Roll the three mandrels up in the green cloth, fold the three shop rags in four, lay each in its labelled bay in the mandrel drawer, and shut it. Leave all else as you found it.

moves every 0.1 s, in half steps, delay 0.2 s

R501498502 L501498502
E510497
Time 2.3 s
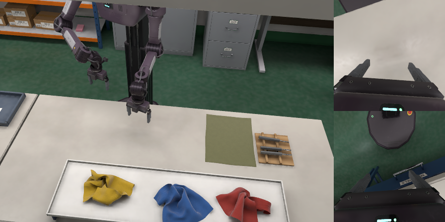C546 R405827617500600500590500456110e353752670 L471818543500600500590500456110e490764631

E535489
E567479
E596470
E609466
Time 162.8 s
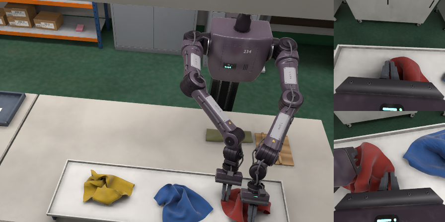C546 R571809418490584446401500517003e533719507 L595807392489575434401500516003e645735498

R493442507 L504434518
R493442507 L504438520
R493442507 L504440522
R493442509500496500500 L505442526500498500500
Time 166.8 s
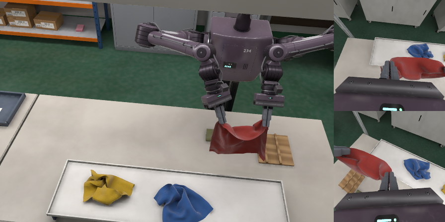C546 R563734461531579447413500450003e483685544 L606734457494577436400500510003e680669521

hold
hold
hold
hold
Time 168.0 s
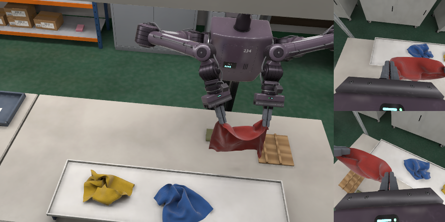C546 R563734461530579447413500450003e483685544 L606734457494577436400500510003e680669521

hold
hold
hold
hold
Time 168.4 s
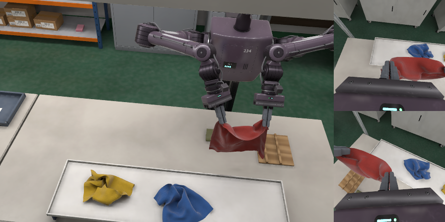C546 R563734461530579447413500450003e483685544 L606734457494577436400500510003e680669521

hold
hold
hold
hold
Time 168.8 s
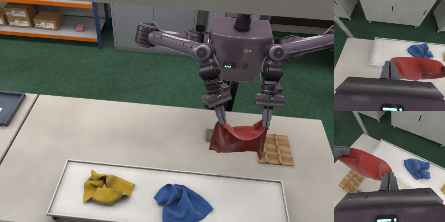C546 R563734461530579447413500450003e483685544 L606734457494577436400500510003e680669521

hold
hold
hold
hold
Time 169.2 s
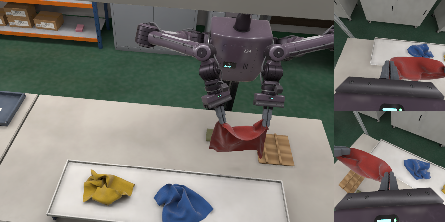C546 R563734461530579447413500450003e483685544 L606734457494577436400500510003e680669521

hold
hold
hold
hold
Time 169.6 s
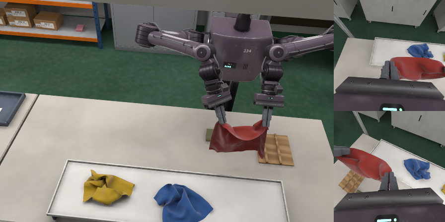C546 R563734461530579447413500450003e483685544 L606734457494577436400500510003e680669521

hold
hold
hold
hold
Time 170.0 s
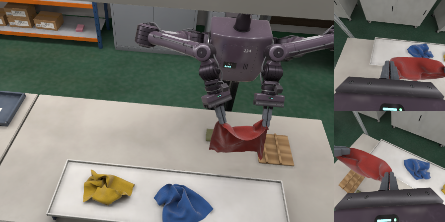C546 R563734461530579447413500450003e483685544 L606734457494577436400500510003e680669521

B500499500
B500493500
B500483500
B500473500
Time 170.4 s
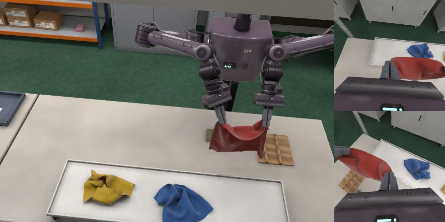C546 R563734461530579447413500450003e482685544 L605734457493577436400499510003e679669521

B500465500
B500457500
B501451500
B501446500
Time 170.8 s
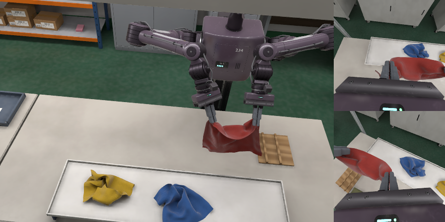C546 R544734463530579447413500450003e467685546 L587734459494577436400500510003e663669523

L502500502500498500500 B501443500
B500441500
B500441500
B501443501
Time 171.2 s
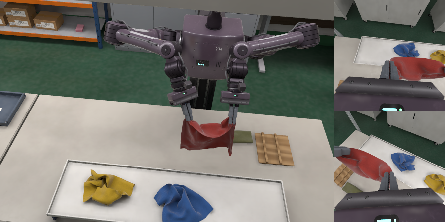C546 R523735465530579447413500450003e443685548 L565735460494577436400500509003e639669525

B501446500
B500451500
B500457500
B501465500
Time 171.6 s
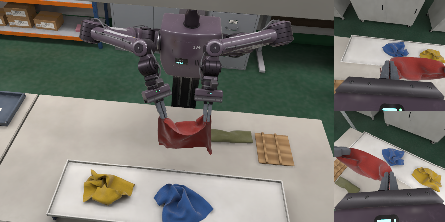C546 R498735467531579447413500450003e419685550 L540735463494577436400500509003e615669527

B501473500
L506498501 B500483500
B500492500
hold
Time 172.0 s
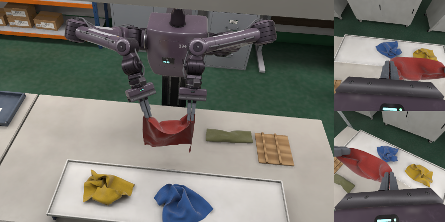C546 R485735468531579447413500450003e407685550 L528735464494577436400500509003e603669528

hold
hold
hold
hold
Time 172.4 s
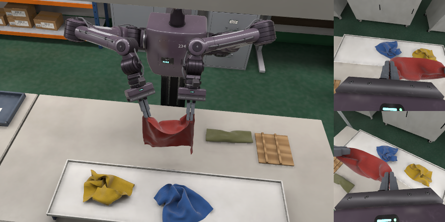C546 R486734468530579447413500450003e406685551 L529734464494577436400499509003e602669528

hold
hold
hold
hold
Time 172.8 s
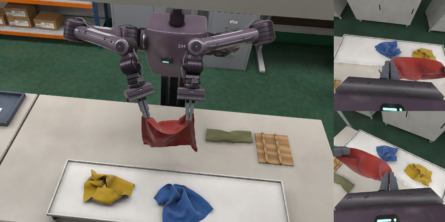C546 R485734468531579447413500450003e406685551 L528734464494577436400500509003e602669528

R500508504 L503508506
R499520506 L503520508502500500500
R497534508502500502500 L505532508504500500500
R497542510 L507542509504500500500
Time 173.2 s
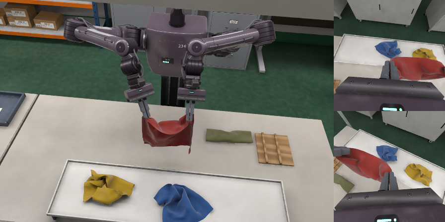C546 R486737468531579447413500450003e405686551 L528737464494577437400500509003e602670528

R499544510502500502500 L507546509506500499500
R497544512502500502500 L505544510506500499500
R497544514502500502500 L505544514504500500500
R498544518502500502500 L506544518504500500500
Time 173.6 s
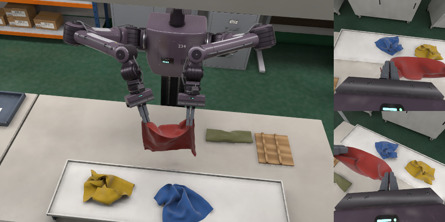C546 R485747470529580448413500450003e404689550 L530746466495580440400500509003e602673525

R498538520502500502500 L506540520504500500500e499510490
R500536524504498502500 L506538523506500499500e499508492
R501534528506498503500 L505534530508500499500e499510492
R501532534506500503500 L505532534508500499500e499510492
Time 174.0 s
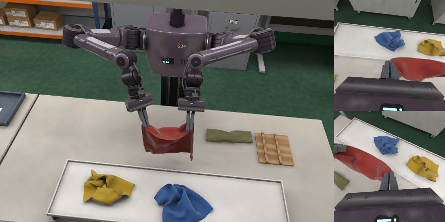C546 R484757475528582451414500450003e403692550 L531757470495582443400500509003e602676523

R502528538506500503500 L506528538508500499500e499508494
R504528540507500505500 L504526542508500499500
R504526542509500505500e507494493 L504524544508500499500
R506524542509500505500 L506524544510500499500
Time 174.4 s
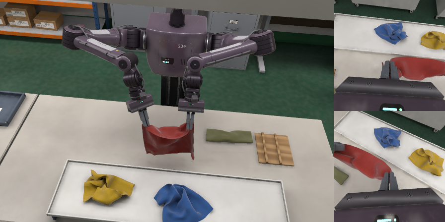C546 R484764483525586455413500450003e402694549 L532763479496586449400500509003e603677522

R506524542507500505500 L506526542510500499500
R506526542506500503500 L504528540508500499500
R504526542508500503500 L504528542508500499500
R504526542509500505500 L504526542508500499500
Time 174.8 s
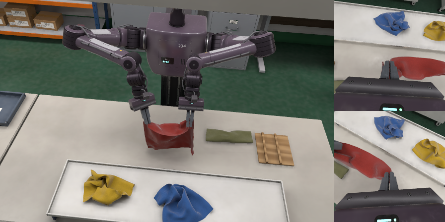C546 R485770492523589460414500450003e403693548 L532770487496589454400500509003e602679520

R504526542507500505500 L504526540508500499500
R504526540506500503500 L506528540508500499500
R504528542506500503500 L506530540508500499500e495508494
R504530542506500503500e509500489 L504532540508500499500e493508493
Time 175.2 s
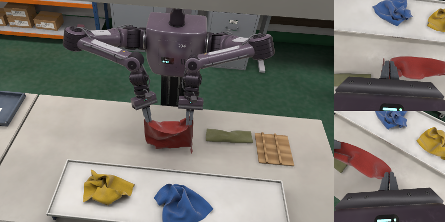C546 R486775499520591465413500450003e404694547 L533775495497591459400500509003e602681519

R506530540506500503500 L504530540508500499500e493510491
R506528538506500503500 L504528540508500501500e493512489
R504530538506500503500 L504528540508500499500e493514487
R504530536506500503500 L506528540506500499500e489514487
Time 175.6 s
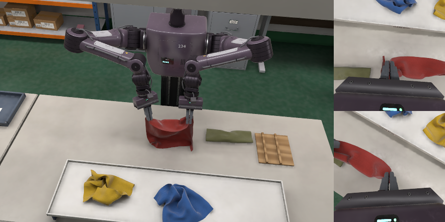C546 R487782509517594470413500450003e406694544 L534783504497594465400500509003e600682517

R504532538506500503500 L504530540506500499500
R504530538506500503500 L504530540508500499500
R504530540506500503500 L504530540508500499500
R506528540506500503500 L504530540506500499500
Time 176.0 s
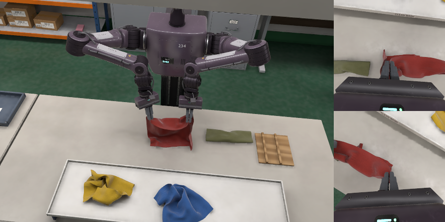C546 R487789515515595474413500450003e409696540 L535789512498595470400500509003e597686514

R504530540506500503500 L504532538506500499500
R504532538504500504500 L504532538508500499500
R504532538506500503500 L504532538508500501500
R506528536506500503500 L504530538506500501500
